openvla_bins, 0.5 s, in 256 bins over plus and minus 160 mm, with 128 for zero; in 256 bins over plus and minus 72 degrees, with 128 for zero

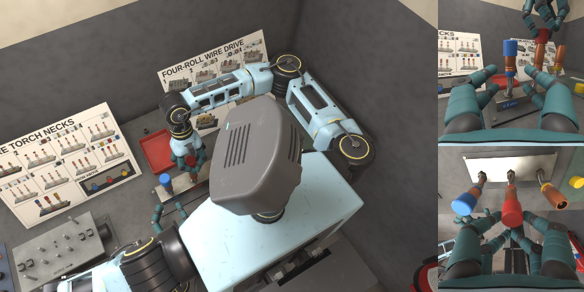R -78 57 960, 14 68 72, 89 -41 21, 27, tips 18 -19 131, 19 24 131, -19 5 131, -19 -6 131. L -153 192 1001, -11 -95 30, 99 -11 4, 42, tips 19 29 131, 19 -30 132, -19 -29 131, -19 29 131. Base. Camera 1079, -2 -50 -86

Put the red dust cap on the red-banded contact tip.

128 130 132 128 128 128 28 128 128 128 128 128 128 128 128 128 128 128 128 128 128 128 128 128 128 96 128 128 128 128 128 128 128 128 128 128 128 128 128 128 128
